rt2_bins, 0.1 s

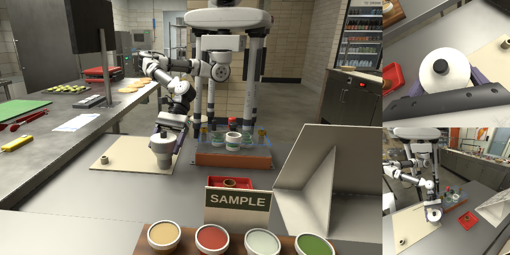R 828 -11 77, 71 -5 -71, -7 -100 0, 86. Base. Camera 1449 338 418, -87 -35 -36, -38 93 1

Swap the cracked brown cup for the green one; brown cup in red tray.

0 128 128 132 128 128 128 79 128 128 128
